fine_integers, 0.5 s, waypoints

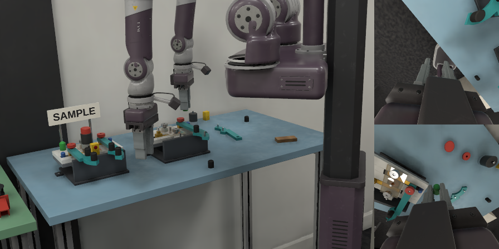R 409 -277 121, 1 -2 -100, 8 -100 2, 18. L 342 219 120, 1 0 -100, -1 -100 0, 33. Base. Camera -185 1296 527, 34 -90 -27, -94 -34 -5
40932,-27690,12116,31199,1309,76,1808,34209,21852,11993,31375,-194,154,3257,0,0,0

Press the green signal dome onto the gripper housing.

47539,-14757,11794,31354,1314,185,0,34218,21869,11990,31380,-196,150,3257,3,3,0
